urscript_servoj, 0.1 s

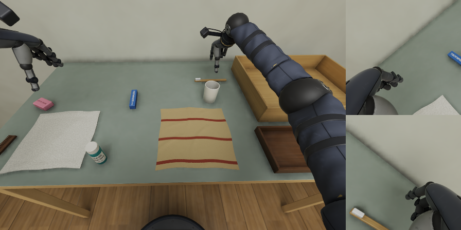R joints 83 18 -61 44 52 -69 21, 781 -196 105, 0 -1 -100, 100 3 0, 70, tips 15 -11 123, 15 104 124, 6 44 74, -10 40 66, -21 39 60. L joints 62 61 -20 112 68 -107 31, 495 358 235, 0 0 -100, -100 0 0, 96, tips 15 12 123, 21 -106 124, 4 -106 125, -13 -107 122, -28 -104 102. Torso joints 605. Base. Head 0 49. Camera 128 0 474, 66 0 -75, 0 -100 0
servoj([1.4498, 0.3105, -1.0630, 0.7723, 0.9156, -1.1992, 0.3656]) # right
rq_move(69) # right
set_thumb([0.015, -0.011, 0.123]) # right
set_index([0.015, 0.104, 0.124]) # right
set_middle([0.006, 0.044, 0.074]) # right
set_ring([-0.010, 0.040, 0.066]) # right
set_little([-0.021, 0.039, 0.060]) # right
servoj([1.0846, 1.0570, -0.3493, 1.9628, 1.1835, -1.8646, 0.5353]) # left
rq_move(0) # left
set_thumb([0.015, 0.012, 0.123]) # left
set_index([0.021, -0.106, 0.124]) # left
set_middle([0.004, -0.106, 0.125]) # left
set_ring([-0.013, -0.107, 0.122]) # left
set_little([-0.028, -0.104, 0.102]) # left
set_torso([0.605])
set_base([0.000, 0.000, 0.0000])
set_head([-0.0006, 0.8500])

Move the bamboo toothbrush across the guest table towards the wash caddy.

servoj([1.4307, 0.3125, -1.0639, 0.7767, 0.9081, -1.1829, 0.3705]) # right
rq_move(111) # right
set_thumb([0.015, -0.003, 0.125]) # right
set_index([0.015, 0.096, 0.126]) # right
set_middle([0.006, 0.044, 0.075]) # right
set_ring([-0.010, 0.041, 0.066]) # right
set_little([-0.021, 0.040, 0.060]) # right
set_base([0.000, 0.000, 0.0006])
